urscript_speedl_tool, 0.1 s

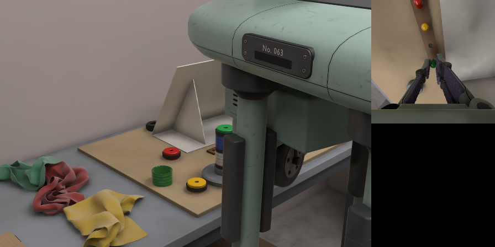R 198 545 1457, 0 100 0, -46 0 89, 12. Base. Camera 613, -1 35 94, 100 2 0

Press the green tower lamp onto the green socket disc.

speedl(in_tool([0.124, -0.127, -0.160, 0.00, 0.00, 0.00]), a=5)
rq_move(242)
set_base([0.000, 0.000, 0.00])
